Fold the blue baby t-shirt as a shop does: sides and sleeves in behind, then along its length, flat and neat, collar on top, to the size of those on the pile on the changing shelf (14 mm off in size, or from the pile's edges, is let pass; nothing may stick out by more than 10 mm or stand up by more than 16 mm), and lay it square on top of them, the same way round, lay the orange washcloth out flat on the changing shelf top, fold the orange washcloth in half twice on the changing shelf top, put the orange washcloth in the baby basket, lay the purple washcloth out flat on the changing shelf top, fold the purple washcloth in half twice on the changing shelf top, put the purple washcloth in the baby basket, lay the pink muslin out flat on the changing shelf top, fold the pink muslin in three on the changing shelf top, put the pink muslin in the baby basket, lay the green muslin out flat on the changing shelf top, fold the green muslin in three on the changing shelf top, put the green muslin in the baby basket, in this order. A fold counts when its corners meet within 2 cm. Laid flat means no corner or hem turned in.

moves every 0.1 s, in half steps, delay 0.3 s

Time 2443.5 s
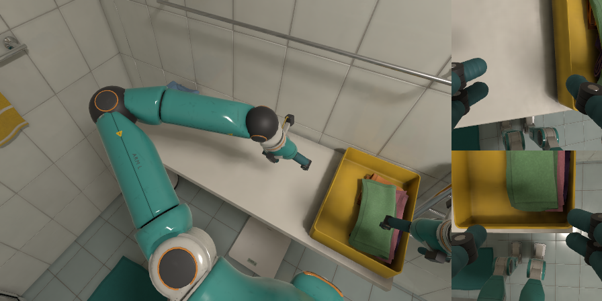C552 R601645301509593534586510450070t500456646i512542647m488543647e636567223 L544648354544587521576477439069t500544645i512458647m488458647e444590346

hold
hold
hold
hold
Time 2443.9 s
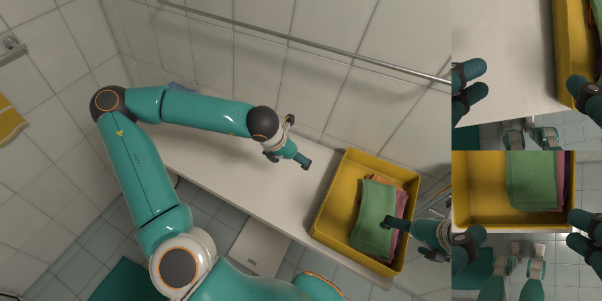C552 R601646301510593534586509450070t500456646i512543647m488543647e636567224 L544648354544588521576477439069t500544645i512458647m488458647e444590346

hold
hold
hold
hold
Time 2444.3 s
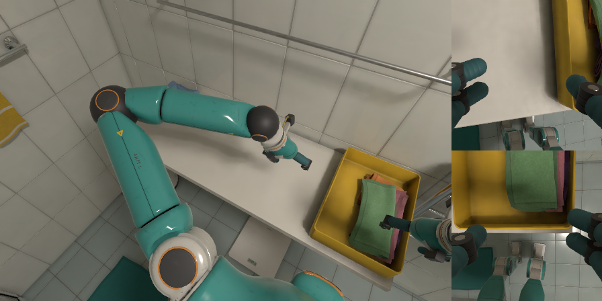C552 R601646301510593534586509450070t500456646i512543647m488543647e636567224 L544648354544588521576477439069t500544645i512458647m488458647e444590346

hold
hold
hold
hold
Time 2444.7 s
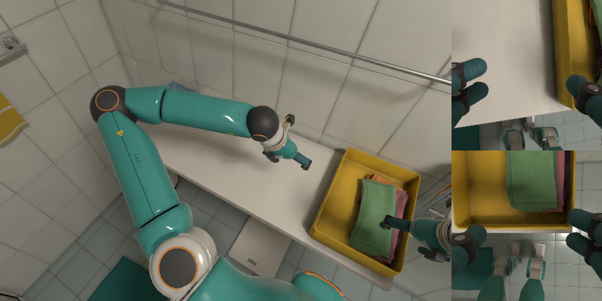C552 R601646301510593534586509450070t500456646i512543647m488543647e636567224 L544648354544588521576477439069t500544645i512458647m488458647e444590346

done
